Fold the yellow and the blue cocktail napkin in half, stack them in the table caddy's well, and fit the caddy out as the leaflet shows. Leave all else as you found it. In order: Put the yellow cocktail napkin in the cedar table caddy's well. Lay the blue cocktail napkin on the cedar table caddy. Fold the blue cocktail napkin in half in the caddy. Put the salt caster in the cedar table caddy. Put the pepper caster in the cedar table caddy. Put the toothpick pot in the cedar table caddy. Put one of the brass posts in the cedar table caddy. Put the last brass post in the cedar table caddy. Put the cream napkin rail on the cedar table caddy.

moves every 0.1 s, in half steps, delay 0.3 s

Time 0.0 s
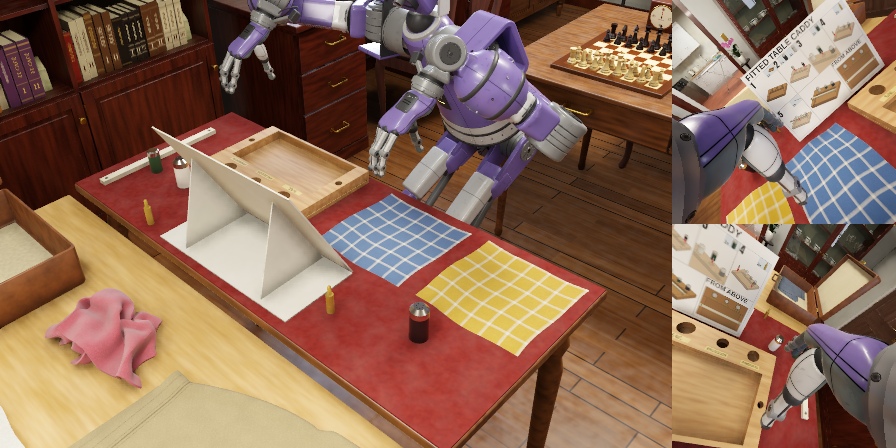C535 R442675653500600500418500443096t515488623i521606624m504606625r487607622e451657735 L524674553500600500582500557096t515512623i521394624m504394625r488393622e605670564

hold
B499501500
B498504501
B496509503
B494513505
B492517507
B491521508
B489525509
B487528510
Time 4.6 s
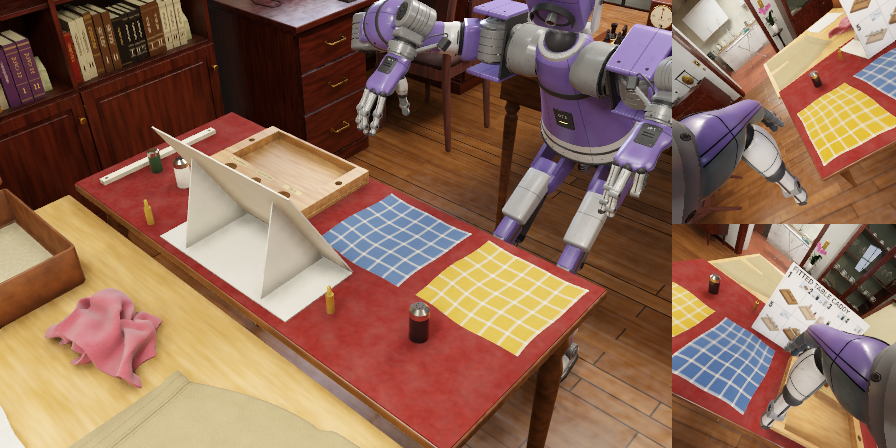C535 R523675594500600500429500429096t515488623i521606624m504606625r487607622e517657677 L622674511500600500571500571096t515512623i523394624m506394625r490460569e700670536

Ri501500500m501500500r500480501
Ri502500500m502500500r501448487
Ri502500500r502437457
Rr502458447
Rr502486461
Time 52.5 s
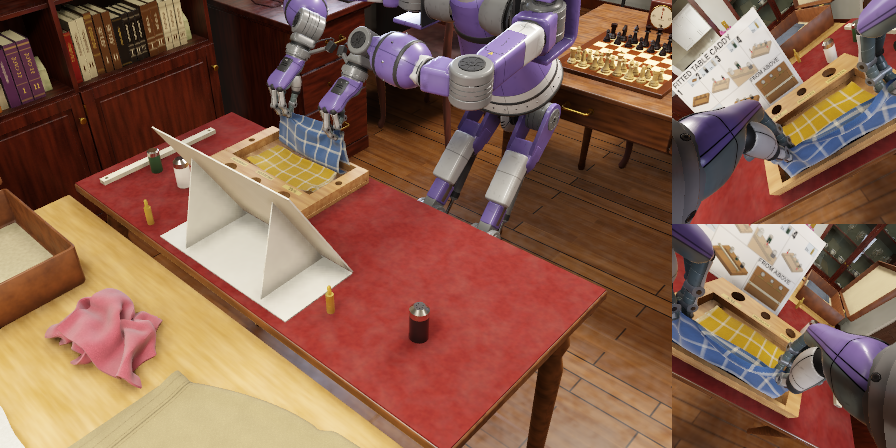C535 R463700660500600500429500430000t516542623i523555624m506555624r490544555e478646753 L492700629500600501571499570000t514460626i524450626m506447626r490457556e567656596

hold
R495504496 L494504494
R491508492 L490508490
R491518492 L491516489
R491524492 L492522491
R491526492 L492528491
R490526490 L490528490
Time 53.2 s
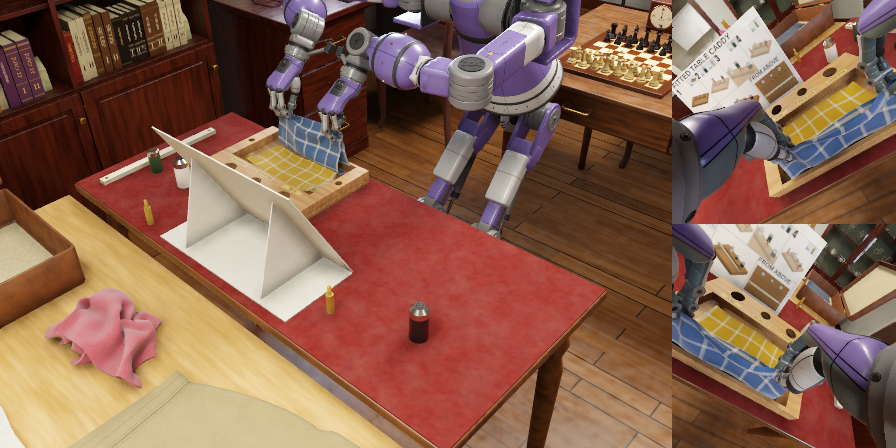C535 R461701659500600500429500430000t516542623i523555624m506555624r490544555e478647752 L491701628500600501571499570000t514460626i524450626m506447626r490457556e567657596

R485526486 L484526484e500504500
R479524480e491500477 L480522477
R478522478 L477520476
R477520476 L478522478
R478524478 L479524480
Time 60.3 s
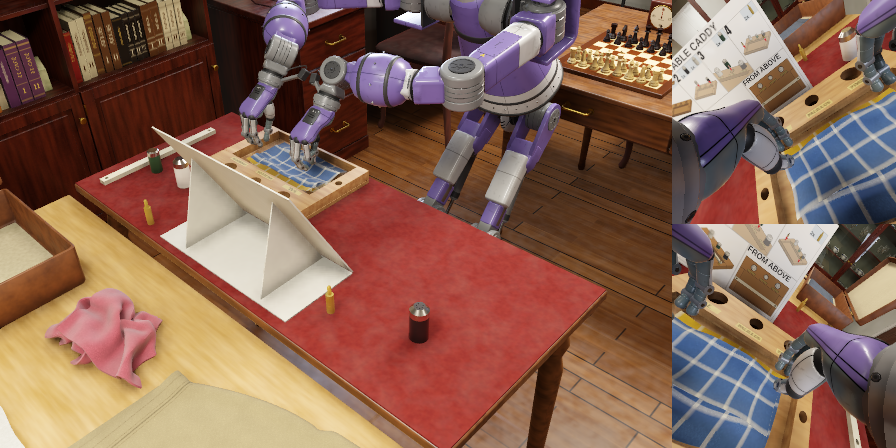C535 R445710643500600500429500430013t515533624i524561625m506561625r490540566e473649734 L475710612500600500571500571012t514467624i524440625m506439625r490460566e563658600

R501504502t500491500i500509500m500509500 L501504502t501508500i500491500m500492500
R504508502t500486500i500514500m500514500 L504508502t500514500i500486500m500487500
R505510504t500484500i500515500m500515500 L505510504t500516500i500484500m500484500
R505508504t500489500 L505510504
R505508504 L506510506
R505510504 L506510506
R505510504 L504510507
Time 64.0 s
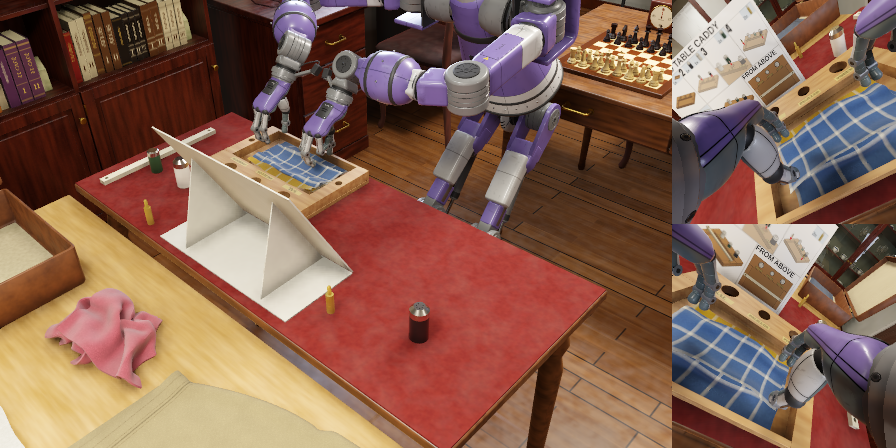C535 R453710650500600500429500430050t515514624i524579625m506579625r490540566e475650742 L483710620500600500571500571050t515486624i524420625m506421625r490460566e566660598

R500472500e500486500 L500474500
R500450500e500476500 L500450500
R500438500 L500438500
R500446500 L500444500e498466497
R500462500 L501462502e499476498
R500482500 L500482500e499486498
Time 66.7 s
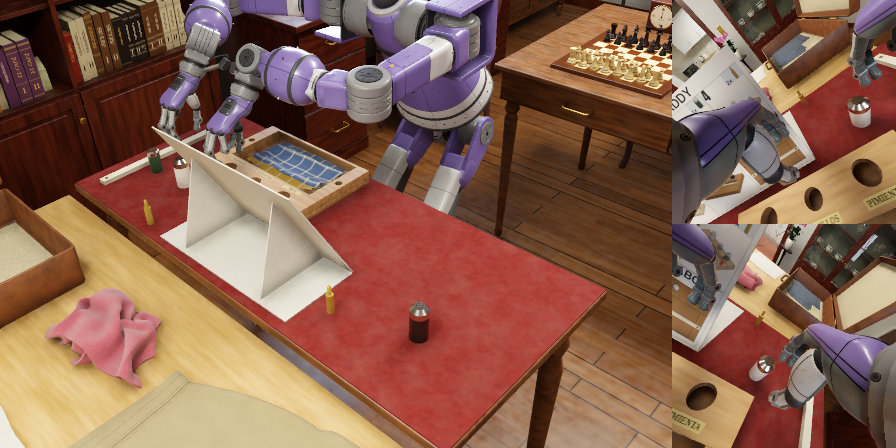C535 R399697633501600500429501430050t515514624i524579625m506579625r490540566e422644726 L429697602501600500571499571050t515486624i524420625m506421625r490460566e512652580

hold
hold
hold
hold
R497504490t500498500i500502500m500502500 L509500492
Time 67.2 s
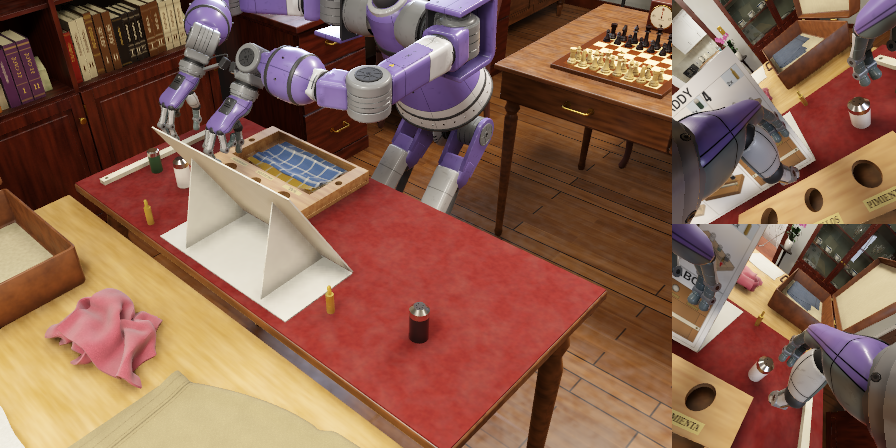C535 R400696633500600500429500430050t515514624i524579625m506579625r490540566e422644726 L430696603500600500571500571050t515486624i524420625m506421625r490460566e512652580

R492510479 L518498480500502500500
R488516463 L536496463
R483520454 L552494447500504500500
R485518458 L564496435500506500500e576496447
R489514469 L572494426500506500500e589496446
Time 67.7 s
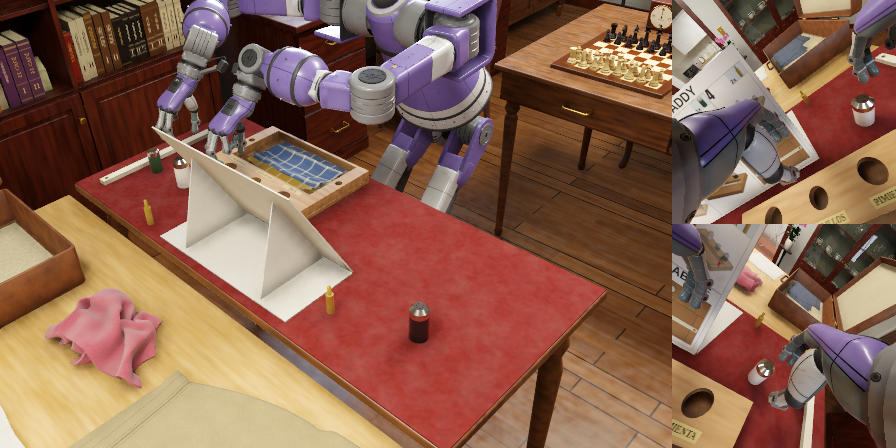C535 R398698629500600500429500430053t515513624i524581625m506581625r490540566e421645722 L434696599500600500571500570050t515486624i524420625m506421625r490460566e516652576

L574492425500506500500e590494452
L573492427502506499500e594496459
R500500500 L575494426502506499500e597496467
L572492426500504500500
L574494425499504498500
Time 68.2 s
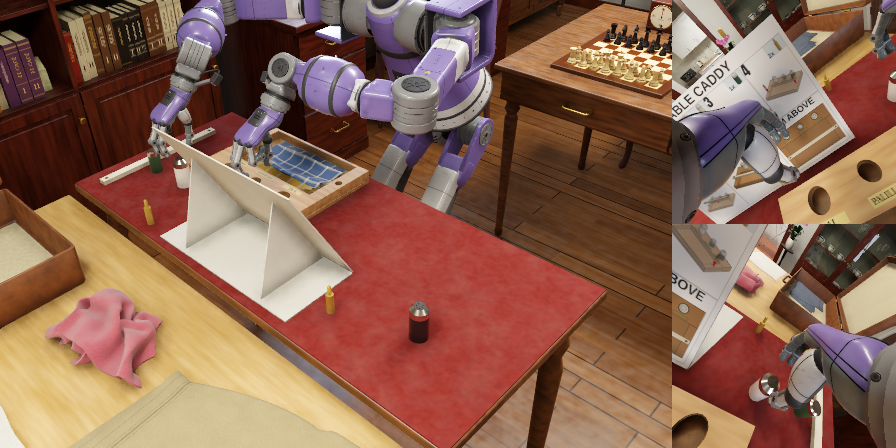C535 R396701623500600500429501430053t515512624i524581625m506581625r490540566e420646715 L452694580500600500575500566050t515486624i524420625m506421625r490460566e539652563

L572494426501506497500
L572492426502506499500
L572494426500506500500e594490499
R500498500 L568494430
L562494439500504500500
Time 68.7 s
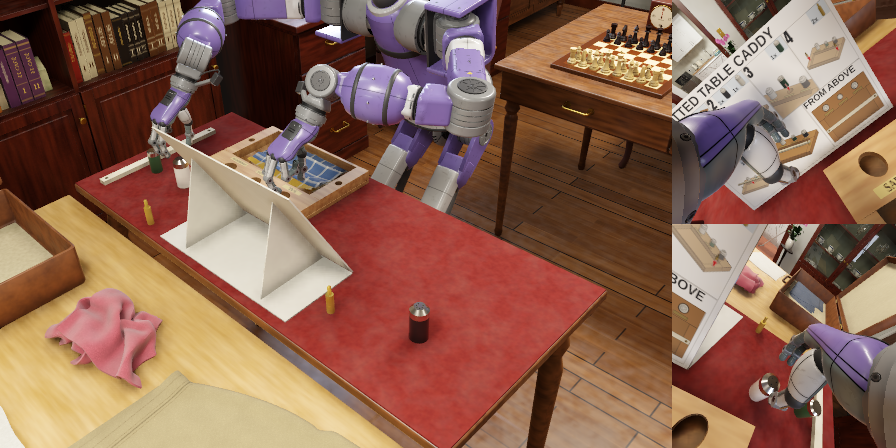C535 R396701622500600500429500430053t515512624i524581625m506581625r490540566e420646715 L472692561500600500578500562050t515486624i524420625m506421625r490460566e565651559

L544496456
L526496473500502500500
L511498487
hold
L500500500
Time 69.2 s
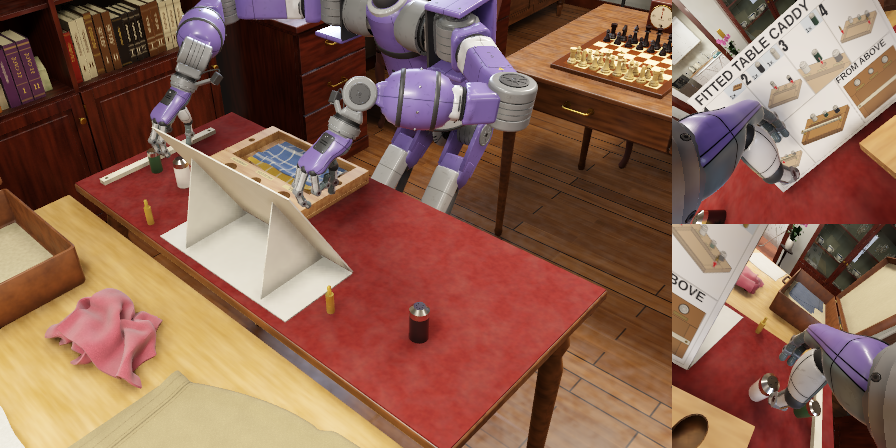C535 R396701622500600500429500430053t515512624i524581625m506581625r490540566e420646715 L485691547500600500580500560050t515486624i524420625m506421625r490460566e580650560

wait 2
R500508500
R500520500
R500534500
R500544500
R500546500
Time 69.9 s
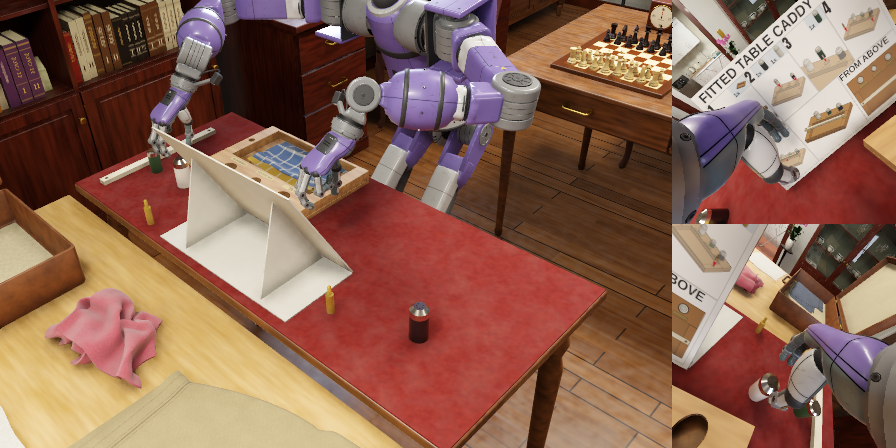C535 R396702623500600500429500430053t515512624i524581625m506581625r490540566e420647715 L486691547500600500580500560050t515486624i524420625m506421625r490460566e581650560

R500542500
R500534500
R501526502
R500514500
hold
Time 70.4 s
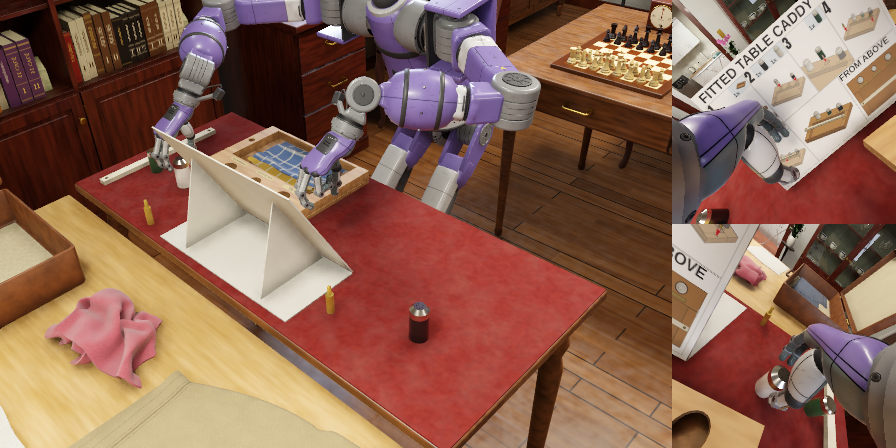C535 R396713622500600500429500430053t515512624i524581625m506581625r490540566e420651714 L486691547500600500580500560050t515486624i524420625m506421625r490460566e581650560

R500500500
hold
Rt500504500i500497500m500497500
Rt500506500i500495500m500495500
Ri500495500
Rt500504500i500495500m500495500
Rt500504500i500495500m500495500
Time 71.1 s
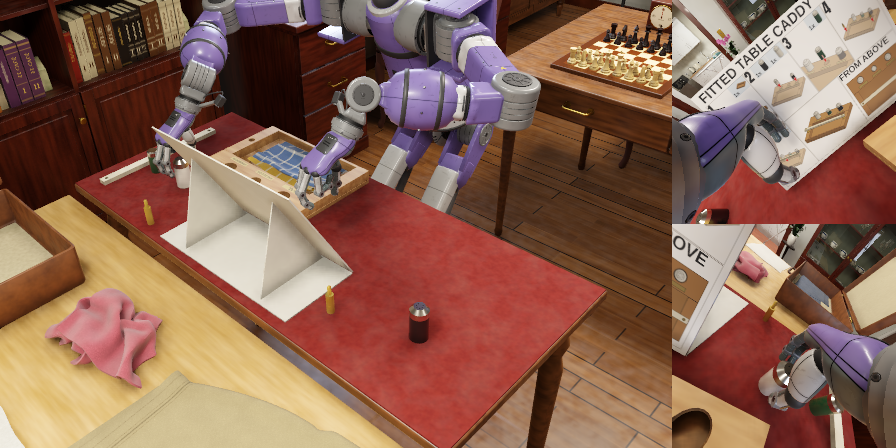C535 R396715622500600500429500430050t515514624i524579625m506580625r490540566e420652714 L486691547500600500580500560050t515486624i524420625m506421625r490460566e581650560

Ri500495500m500495500
Rt500504500i500495500m500495500
Rt500504500i500495500m500495500
Rt500499500i500495500m500495500
Rt500502500i499499500m500499500
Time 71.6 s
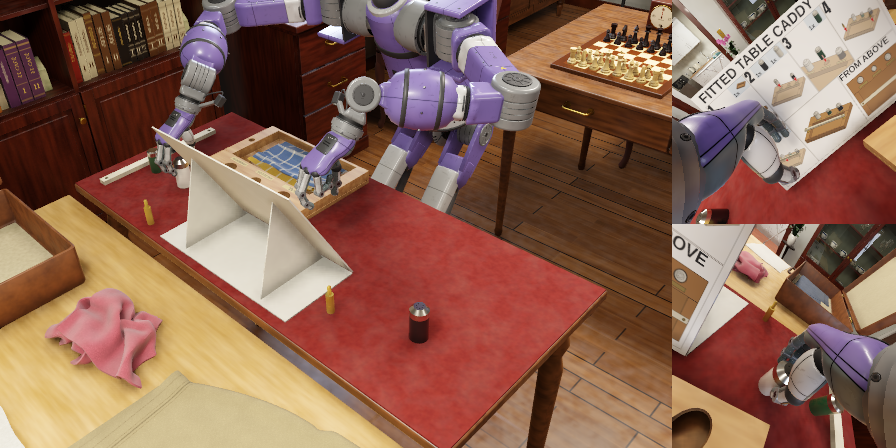C535 R396715622500600500429500430036t515520624i524571625m506572625r490540566e420652714 L486691547500600500580500560050t515486624i524420625m506421625r490460566e581650560

Rt501510498i499497499m500497499r500500499
Rt502518496i499495498m500495498r500500497
Rt501518496i499492498m500493497
Rt501518496i499490498m500492497r500500497
Rt501517496r500500497
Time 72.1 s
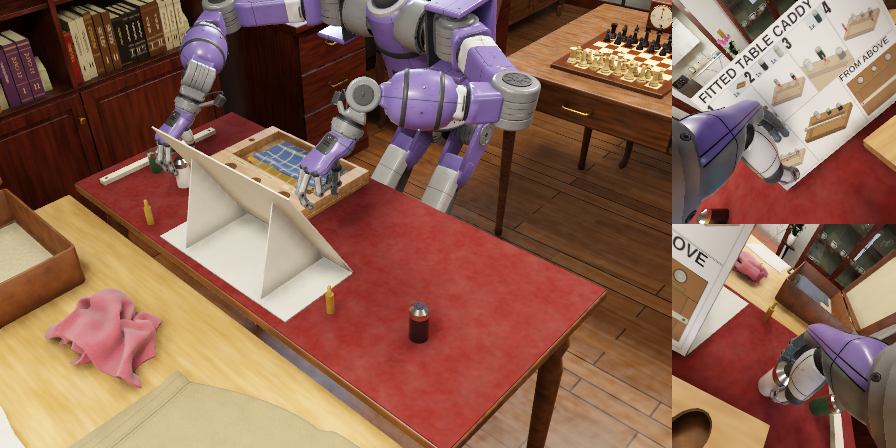C535 R396715622500600500429500430032t515521624i524569625m506569625r490541565e420652714 L486691547500600500580500560050t515486624i524420625m506421625r490460566e581650560

hold
Rr500501497
R500498500
R500488500r500501497
R500474500
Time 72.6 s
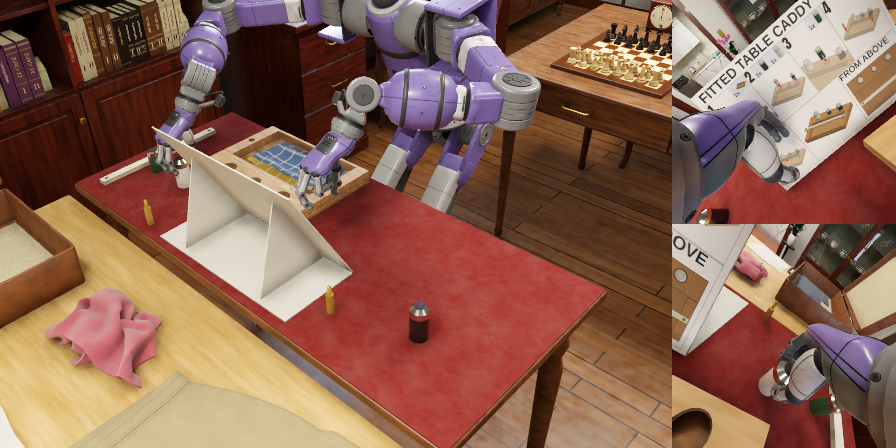C535 R396715622500600500429500430031t515523624i524568625m506569625r490541561e420652714 L486691547500600500580500560050t515486624i524420625m506421625r490460566e581650560

R503450498
R510430494500498500500r500501498e499468503
R532426484500496500500e499466494
R556438472500494500500e498472480
R577460462500494500500
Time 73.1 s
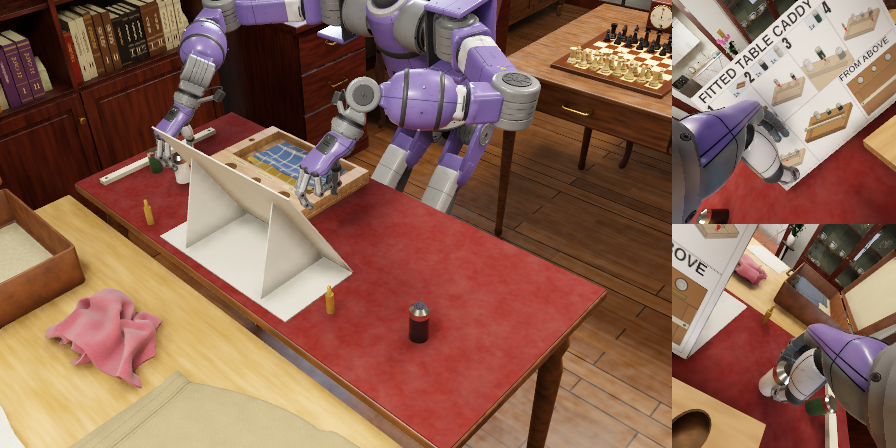C535 R397708622500600500429500430031t515523624i524568625m506569625r490542557e420648715 L486691547500600500580500560050t515486624i524420625m506421625r490460566e581650560

R589482458500492500500
R592494456500492500500 L500500500
R594500455500492500500
R595500452500492500500
R595500452500490500500
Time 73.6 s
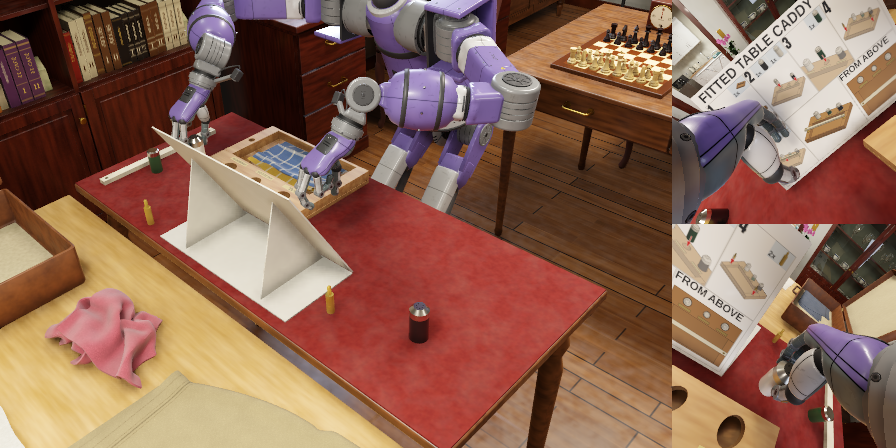C535 R414697614500600500433500426031t515523624i524568625m506569625r490543556e419644706 L486691547500600500580500560050t515486624i524420625m506421625r490460566e581650560

R597500453502490499500e509492428
R596500454502492499500e512490426
R594498455500492500500
R591502457500492500500
R579510461499492498500
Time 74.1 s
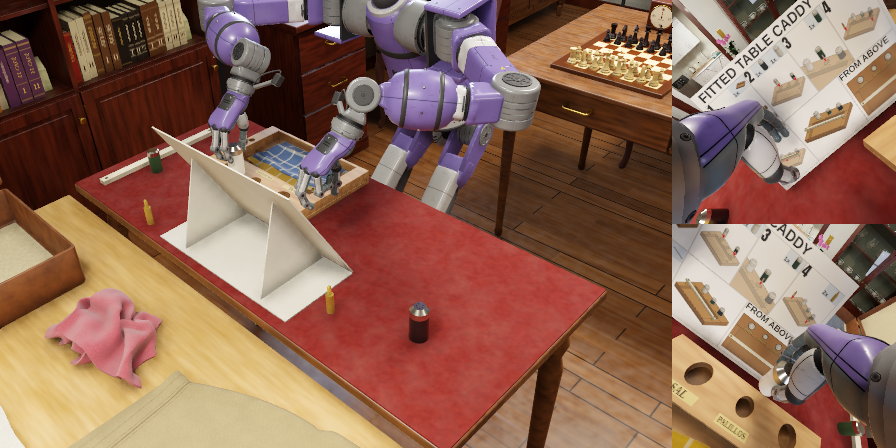C535 R439697602500600500439500421031t515523624i524568625m506569625r490543556e421643687 L486691547500600500580500560050t515486624i524420625m506421625r490460566e581650560

R563522468499494498500
R535528484500496500500
R513526495
R502516499
R500506500
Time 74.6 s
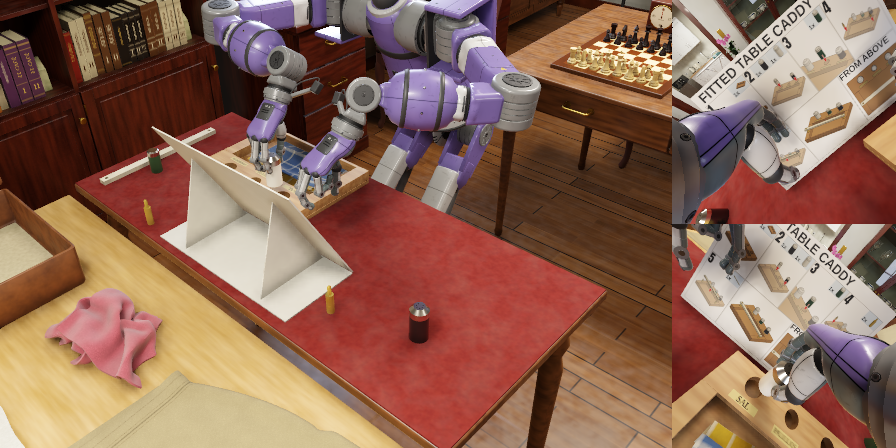C535 R459700592500600500444500417031t515523624i524568625m506569625r490543556e426646672 L486691547500600500580500560050t515486624i524420625m506421625r490460566e581650560

hold
hold
hold
R500506500
R500512500
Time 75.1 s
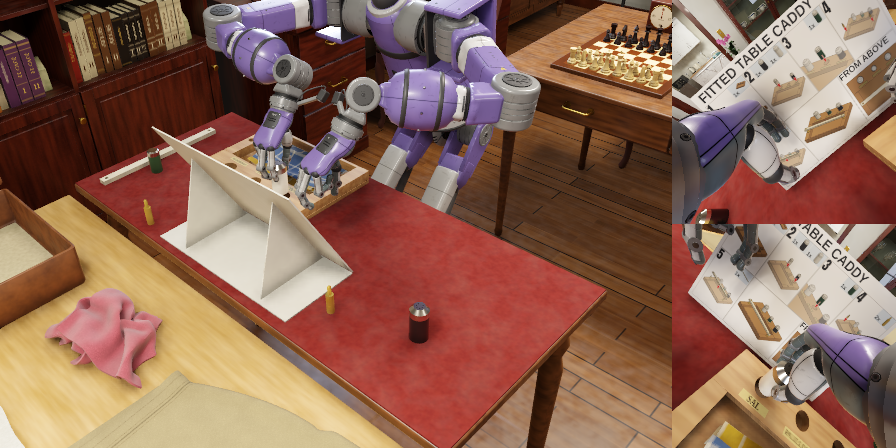C535 R460703592500600500445500417031t515523624i524568625m506569625r490543556e426647672 L486691547500600500580500560050t515486624i524420625m506421625r490460566e581650560

R502516499
R502516499
R500516500
R500512500
R500506500
R500502500
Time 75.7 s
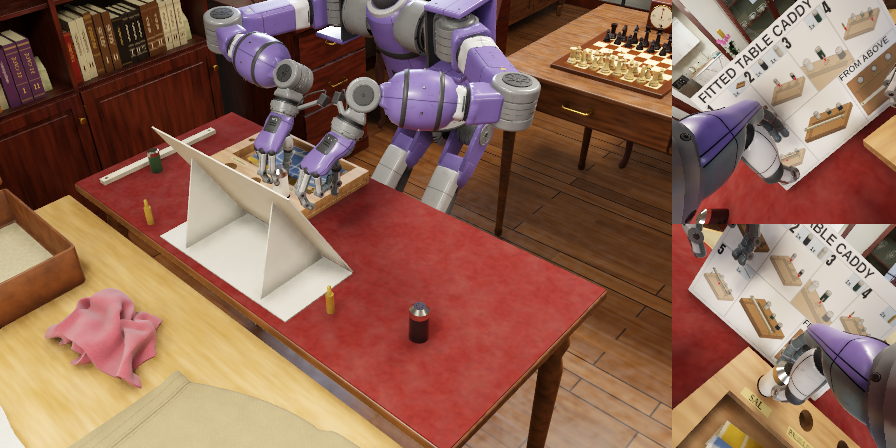C535 R460706592500600500445500417031t515523624i524568625m506569625r490543556e427649672 L486691547500600500580500560050t515486624i524420625m506421625r490460566e581650560

hold
hold
R500508500
R500516500
R500522500
R500520500
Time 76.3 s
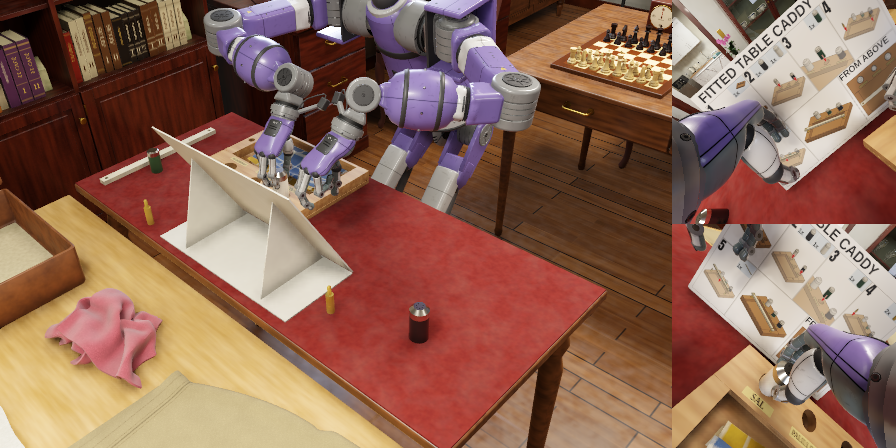C535 R460708592500600500445500417031t515523624i524568625m506569625r490543556e427650672 L486691547500600500580500560050t515486624i524420625m506421625r490460566e581650560

R500512500
hold
hold
R500502500t501509499i499495499m500496499
Rt500501500i500499500m500499500
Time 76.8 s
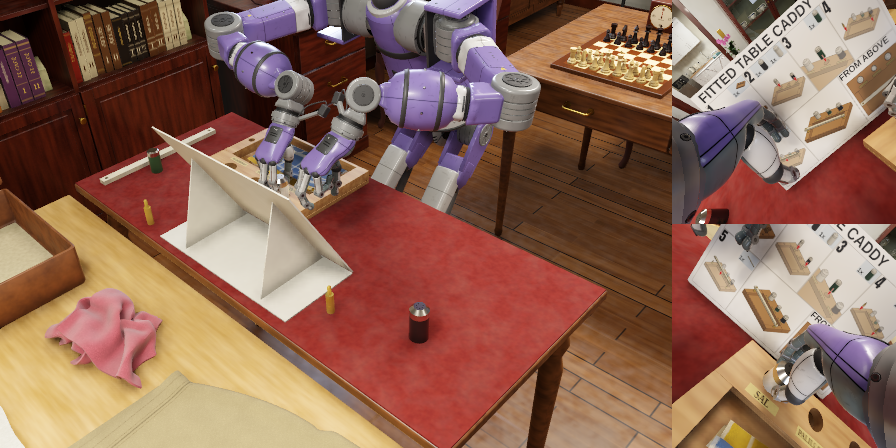C535 R460712592500600500445500417031t515523624i524568625m506569625r490543556e427652671 L486691547500600500580500560050t515486624i524420625m506421625r490460566e581650560

Rt500499500i500501500m500501500
Rt500499500i500502500m500502500
Rt500499500i500503500m500503500
Rt500498500i500503500m500503500
Rt500492500i500509500m500508500r500499504
Rt501493500r500498506
Rt501496500r500498508
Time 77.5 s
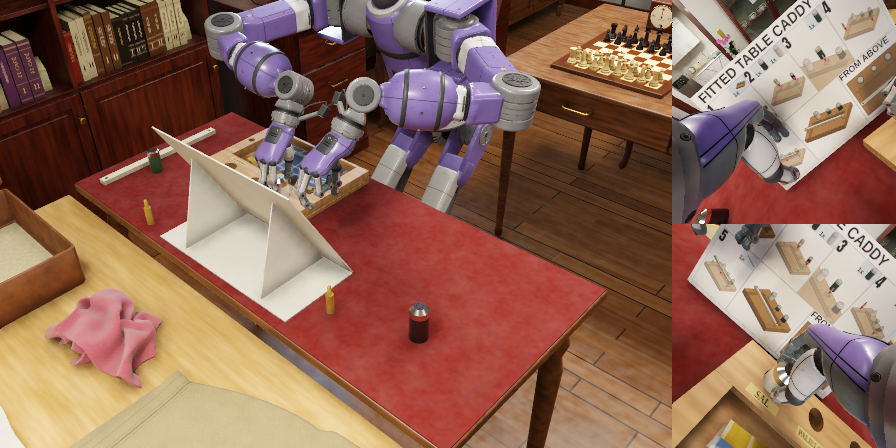C535 R460712592500600500445500417037t514520624i524572626m506572625r490543556e427652671 L486691547500600500580500560050t515486624i524420625m506421625r490460566e581650560

Rm500502500
Rt500501500r500500504
hold
hold
hold
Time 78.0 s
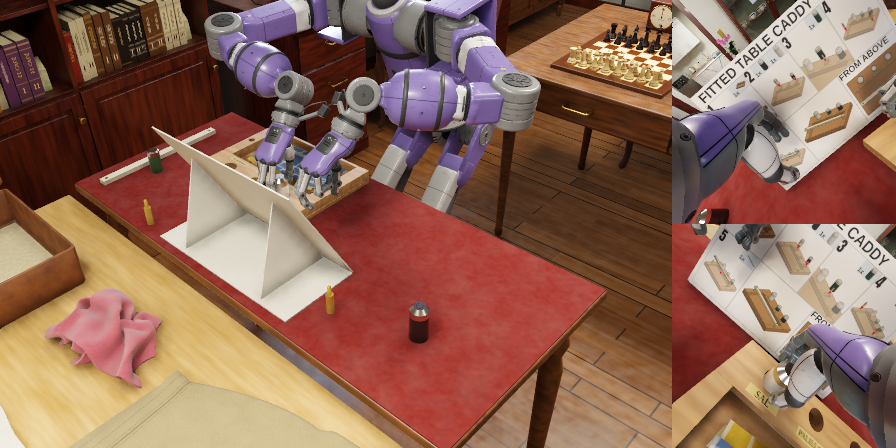C535 R460712592500600500445500417050t515514624i524579626m506579625r490540565e427652671 L486691547500600500580500560050t515486624i524420625m506421625r490460566e581650560

R500488500 L507502492500498500500t500502500i500498500m500498500
R500472500 L515504478500496500500
R500450500 L529506458500490500500
R498430504 L541508439500484500500
R486422515 L551512424500482500500e533496509
R471426530 L556514417500480500500e533492509
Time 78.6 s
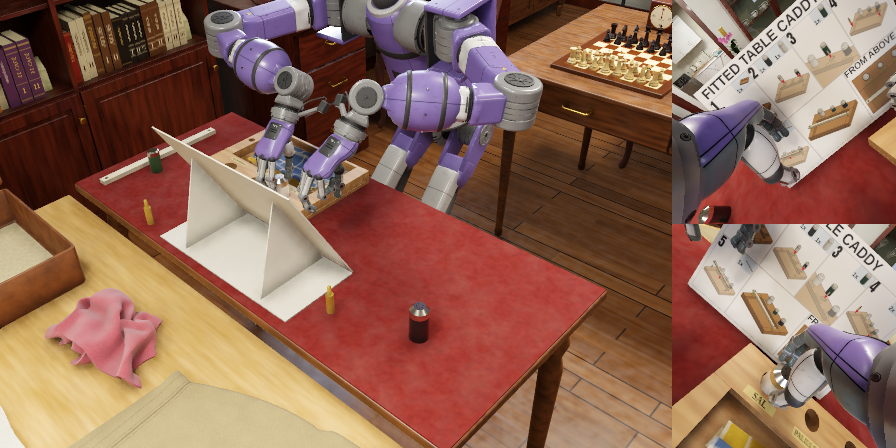C535 R460707592500600500445500417050t515514624i524579626m506579625r490541565e427649672 L489692542500600500578500562054t515487624i524419625m506419625r490460566e583650561

R451448551500502500500 L558512413500478500500
R438474568 L557512419500480500500
R429488576e475492605 L558512413500478500500
R429496576e484496604 L558514416498478501500
R429500576500502500500e491502607 L559514415497480499500
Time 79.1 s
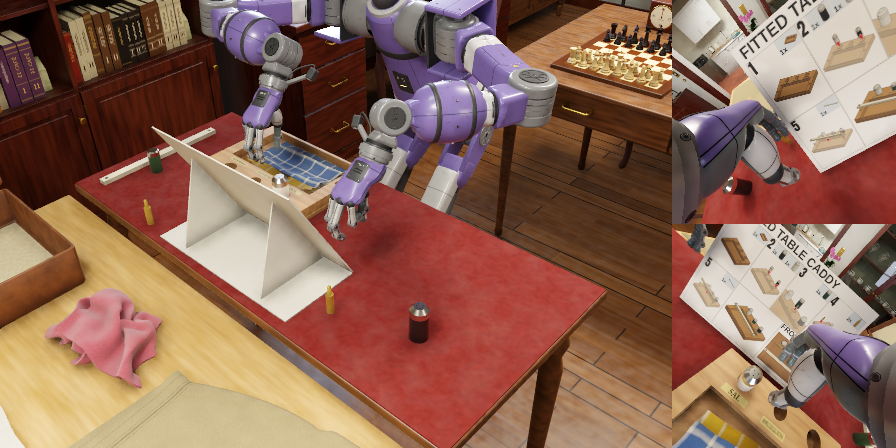C535 R451691602500600500444500417050t515514624i524580626m506579625r490541565e422641686 L503695521500600501566500575054t515487624i524419625m506419625r490460566e591650563

R428502579e499504607 L558514413499480498500
R426502580 L558514413500478500500
R427500577502502499500 L556512417498480501500
R430502578 L553514423497482499500
R426500580 L547512429497482499500
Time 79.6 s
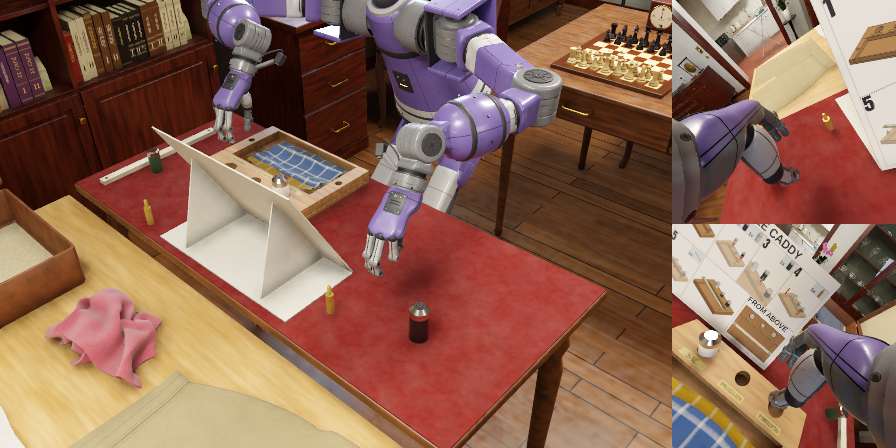C535 R432691622500600499443499418050t515514624i524580626m506579625r490541565e420642715 L518698498500600501550500587054t515487624i524419625m506419625r490460566e592650563

R425500578500502500500 L534506450500486500500
R429500576 L520504470500492500500
R430500578 L510502485
R429500576501502502500
R433500571
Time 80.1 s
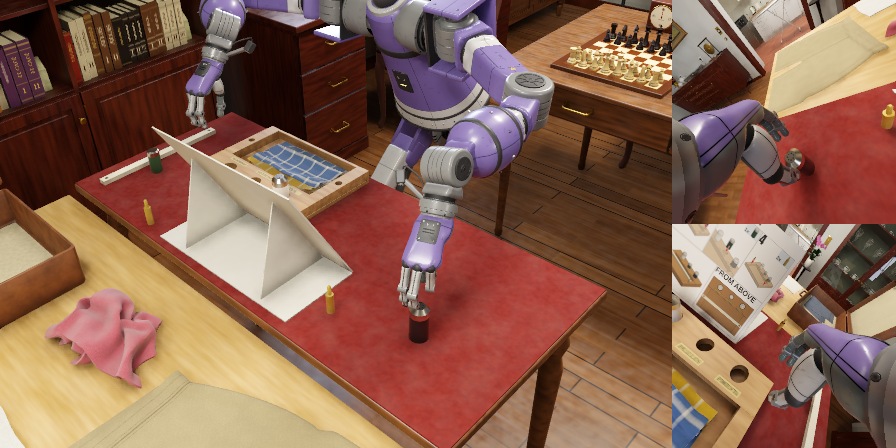C535 R412691643500600500442500419050t515514624i524580626m506579625r490541565e426644739 L529701483500600501538499592054t515487624i524419625m506419625r490460566e588651562

R440500565
R457500546
R473500529
R489500513
R496500505500502500500
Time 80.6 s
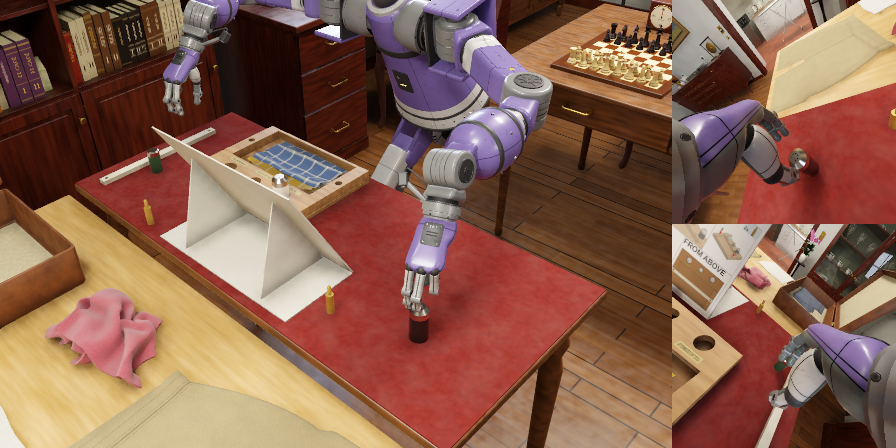C535 R396691660500600500441500419050t515514624i524580626m506579625r490541565e434646751 L529701483500600500538500592054t515487624i524419625m506419625r490460566e587651562

hold
hold
L500508500
L500520500
L500534500
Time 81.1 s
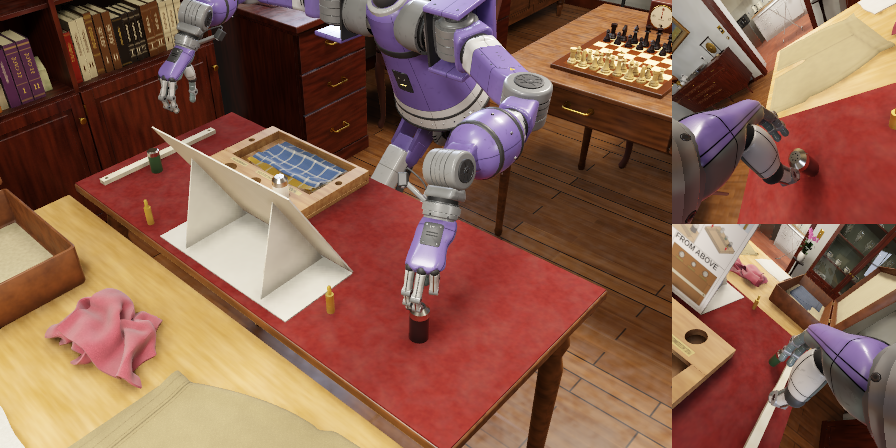C535 R395691662500600500441500419050t515514624i524580626m506579625r490541565e434646752 L529701483500600500538500592054t515487624i524419625m506419625r490460566e587651562

L500542500
L500546500
L500544500
L500534500
L500524500
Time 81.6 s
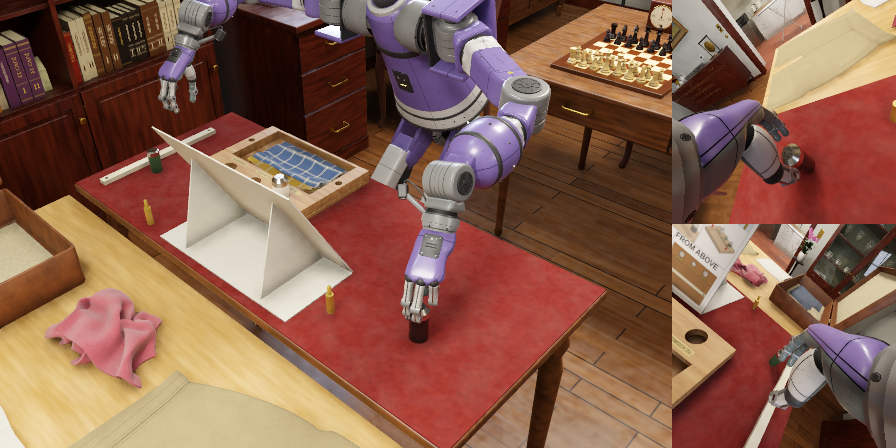C535 R395691662500600500441500419050t515514624i524580626m506579625r490541565e434646752 L529710483500600500538500592054t515487624i524419625m506419625r490460566e587654562

hold
L500504500
hold
hold
Lt500494500i500505500m500505500
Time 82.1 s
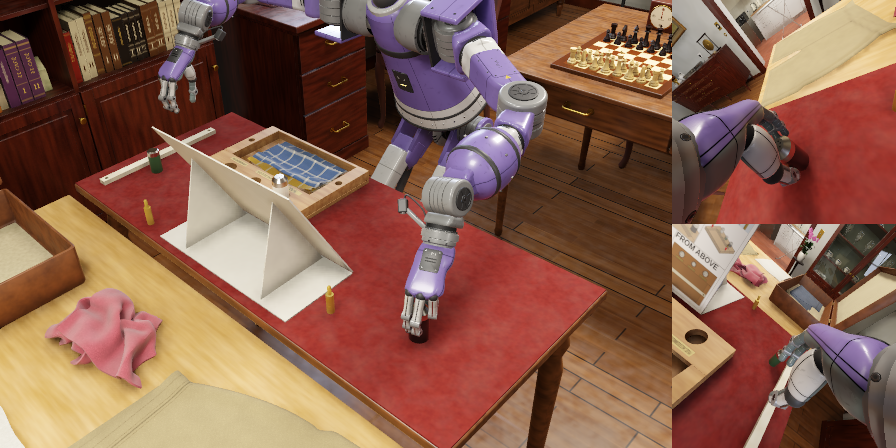C535 R395691662500600500441500419050t515514624i524580626m506579625r490541565e434646752 L529715483500600500538500592054t515487624i524419625m506419625r490460566e586656562

hold
Li500505500m500505500
Lt500496500i500505500m500505500
Lt500496500i500505500m500505500
Li500505500m500505500
Lt500496500i500505500m500505500
Lt500496500i500505500m500505500
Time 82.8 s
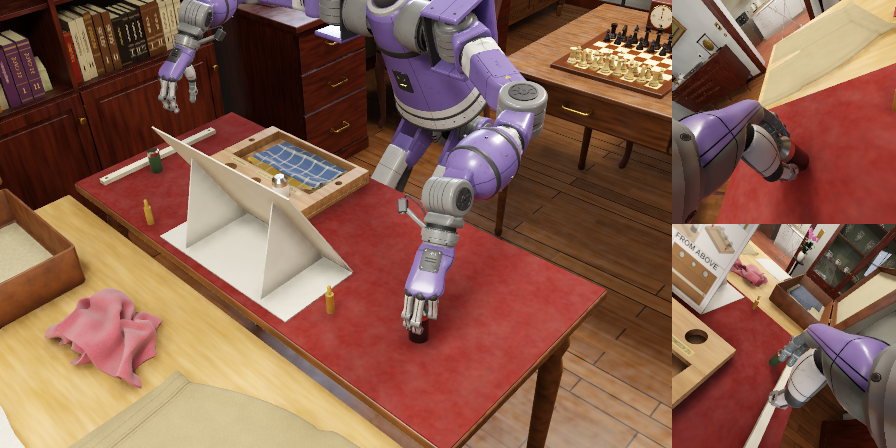C535 R395691662500600500441500419050t515514624i524580626m506579625r490541565e434646752 L529715483500600500538500592039t515480624i524427625m506427625r490460566e586656562

Lt500501500i500505500m499500500
Lt500494499i499502500m500502499r500500499
Lt501487497i499504499m500505498r500500497
Lt501483496i499505498m500507498
Lt501485497i499506498r500500497
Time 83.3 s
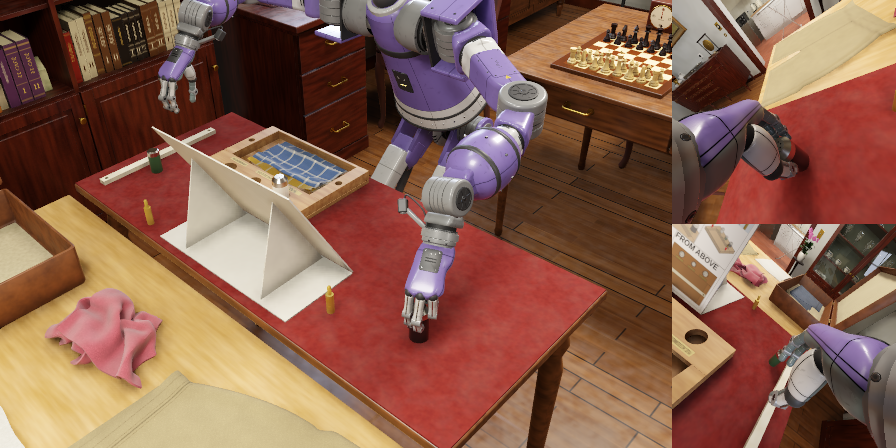C535 R395691662500600500441500419050t515514624i524580626m506579625r490541565e434646752 L529715483500600500538500592034t515479625i524431626m506430625r490460566e586656562

Lt501485497i499509498m500509498r500500497
Lr500500497
Lt501484496r500500497
Lt501483496r500500497
L500494500t501482496
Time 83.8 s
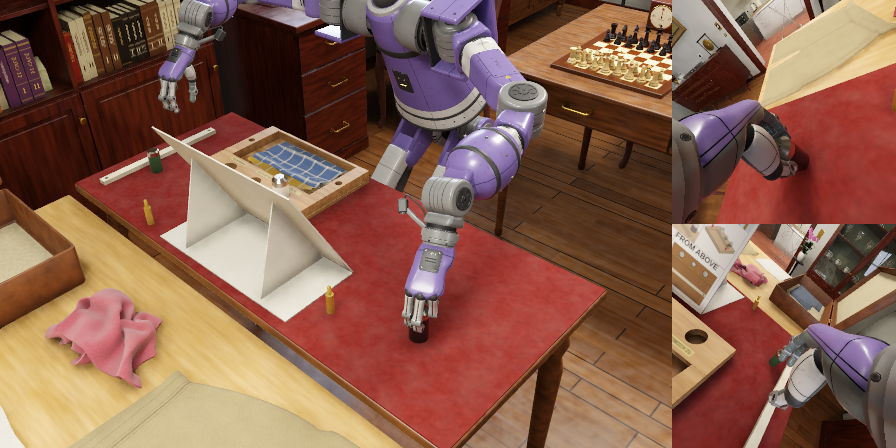C535 R395691662500600500441500419050t515514624i524580626m506579625r490541565e434646752 L529715483500600500538500592031t515477624i524431625m506431625r490460561e586656562

L500482500m499508497r500499497
L498458504
L496434509
L490424527500504500500r500499499
L481430550500508500500e532468507
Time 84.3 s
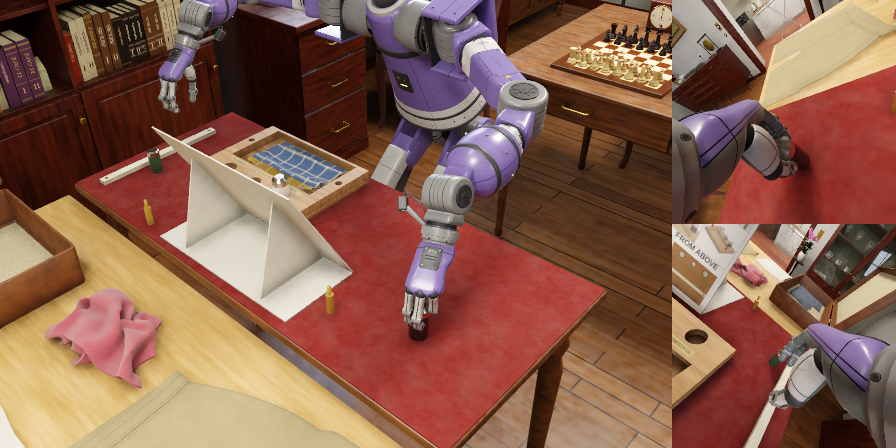C535 R395691661500600500441500419050t515514624i524580626m506579625r490541565e434646752 L529711483500600500538500592031t515477624i524431625m506431625r490459557e587655562

L471450577500512500500
R500498500 L465476592500514500500
L460492602502516499500
L459502605503518501500
L461502604503518501500
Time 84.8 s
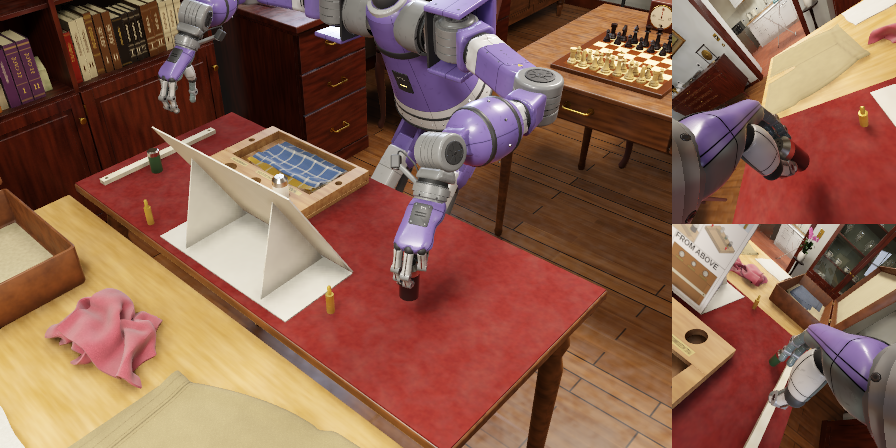C535 R395691662500600500441500419050t515514624i524580626m506579625r490541565e434646752 L524697497500600499545501589031t515477624i524431625m505431625r490458556e595650565

L459500605502516499500
L457500606502516499500
L459502605503516501500
L460502606503518501500
L461500601500518500500e490496494
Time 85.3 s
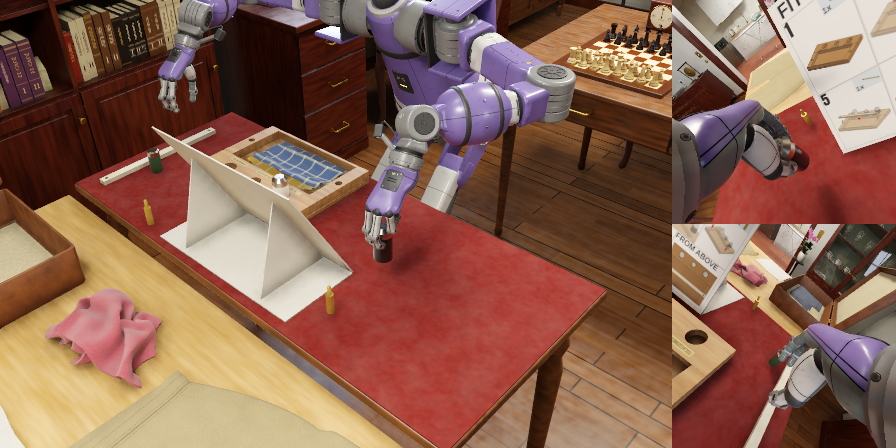C535 R395691661500600500441500419050t515514624i524580626m506579625r490541565e434646752 L513697524500600499558501582031t515477624i524431625m505431625r490458556e600650567

L460500602500516500500
L460500602502516499500
L459500605502516499500
L460500602503516501500
L459500605503518501500
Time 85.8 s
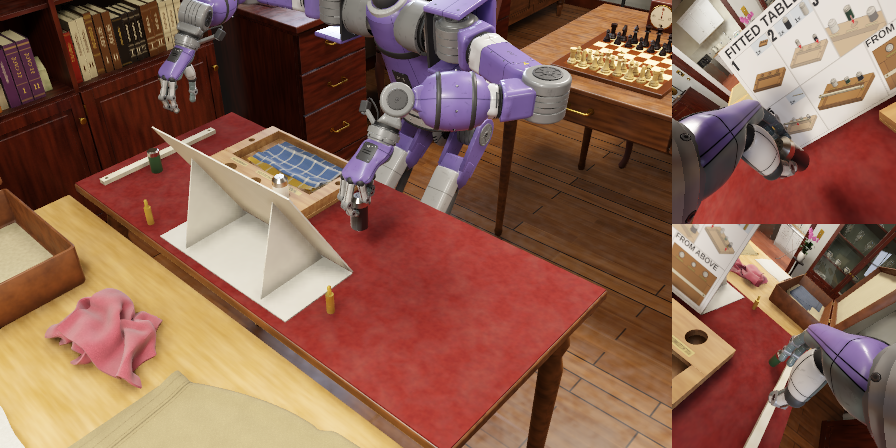C535 R395691661500600500441500419050t515514624i524580626m506579625r490541565e434646752 L503697551500600499569501572031t515477624i524431625m505431625r490458556e596650565

L461500601500518500500e437506483
L461500604500516500500e425504483
L459498605500516500500e415506485
L455500602502518499500e403508489
L451500598502518499500e393506495
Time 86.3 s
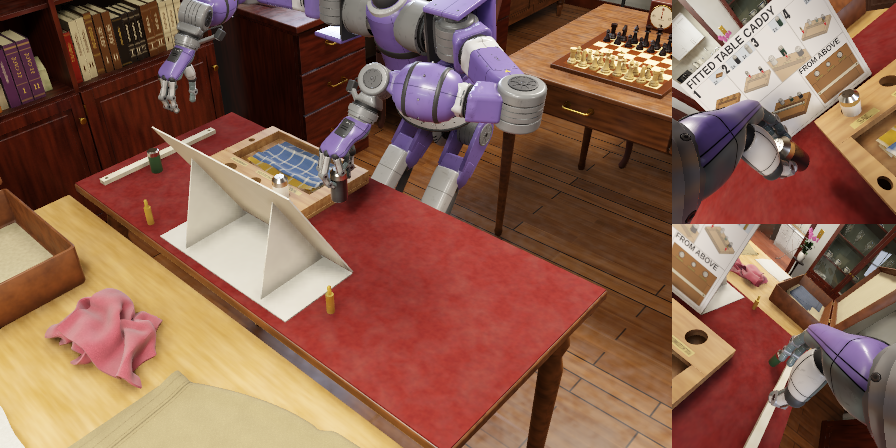C535 R395691661500600500441500419050t515514624i524580626m506579625r490541565e434646752 L492697578500600499579501561031t515477624i524431625m505431625r490458556e580652560

R500500500 L441500594502518499500
L433498587500518500500
L423498579500518500500
L417500569500518500500e398502527
L409500562501518502500e401498537
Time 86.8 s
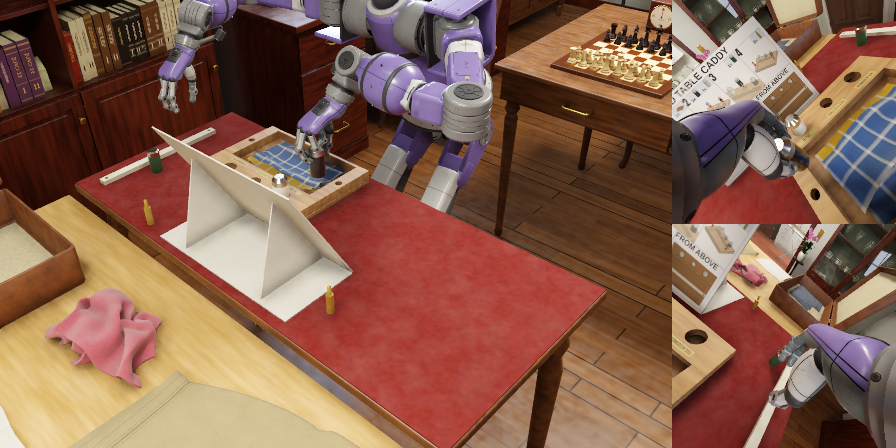C535 R395691661500600500441500419050t515514624i524580626m506579625r490541565e434646752 L478697604500600500588500548031t515477624i524431625m505431625r490458556e552655560

L405498551501518502500e414500538
L398500543501518502500e421498539
L396500535501516502500
L397500530501516502500
L394498529501516502500
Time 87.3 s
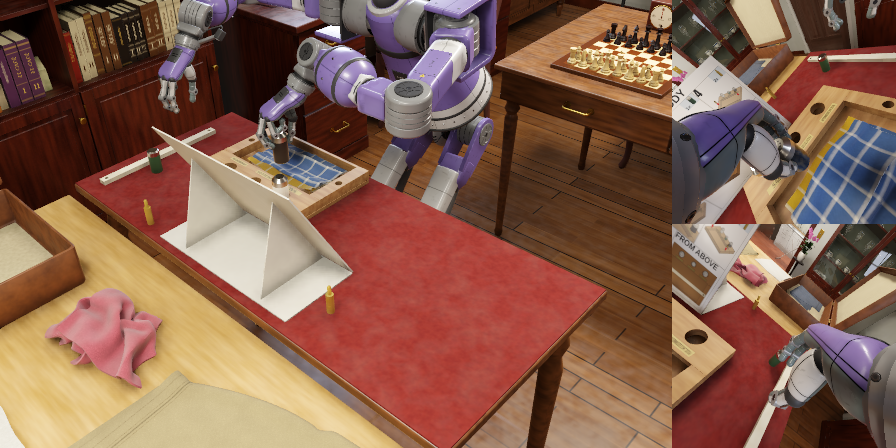C535 R395691661500600500441500419050t515514624i524580626m506579625r490541565e434646752 L454697619501600500594499533031t515477624i524431625m505431625r490458556e527654569

L404504526499514503500
L418514522499512503500
L442524515499510503500e468506532
L471530505
L490524499
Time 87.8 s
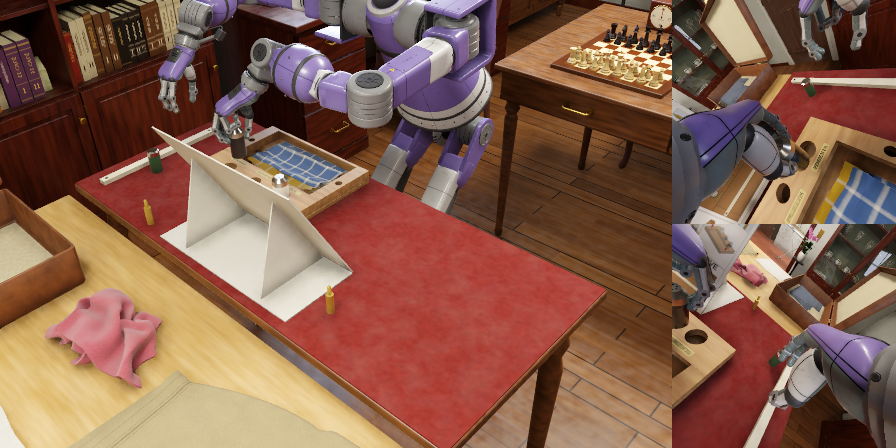C535 R395691661500600500441500419050t515514624i524580626m506579625r490541565e434646752 L429698627501600500598499520031t515477624i524431625m505431625r490458556e510655582

hold
hold
hold
hold
L501506497
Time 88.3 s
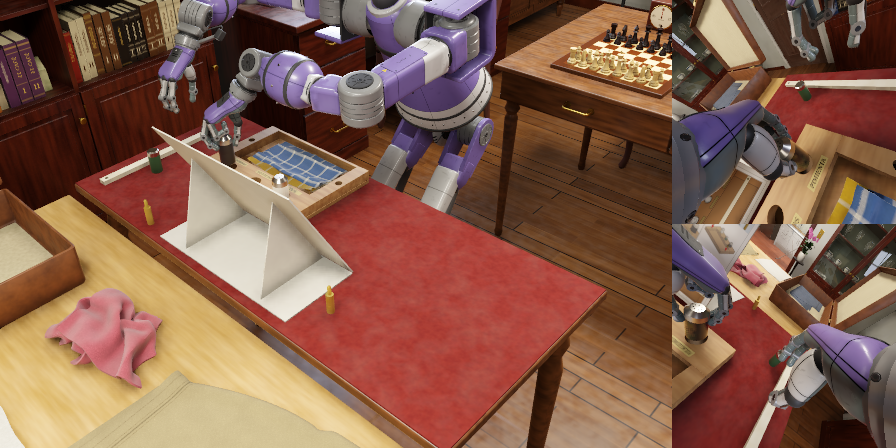C535 R395691661500600500441500419050t515514624i524580626m506579625r490541565e434646752 L425703627500600500598500518031t515477624i524431625m505431625r490458556e508657584

L501514497
L499518498
L500518500
L500516500
L500514500
hold
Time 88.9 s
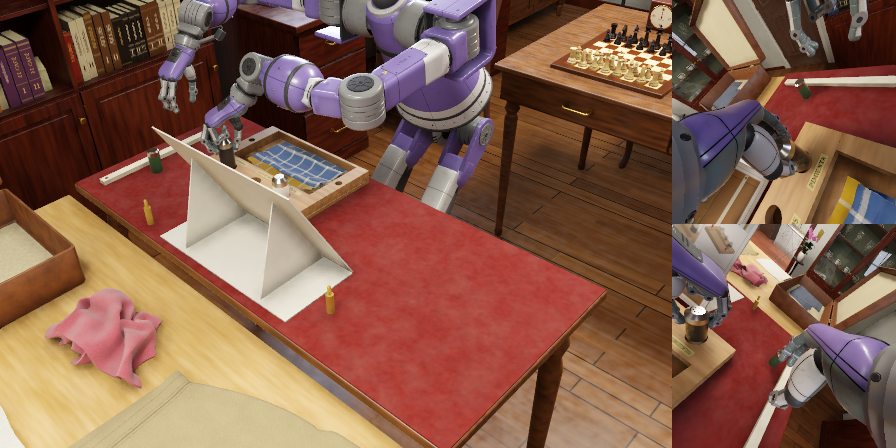C535 R395691661500600500441500419050t515514624i524580626m506579625r490541565e434646752 L425706627500600500598500518031t515477624i524431625m505431625r490458556e509659584

hold
L500500500
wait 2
L500508500
L500516500
L500522500
L500520500
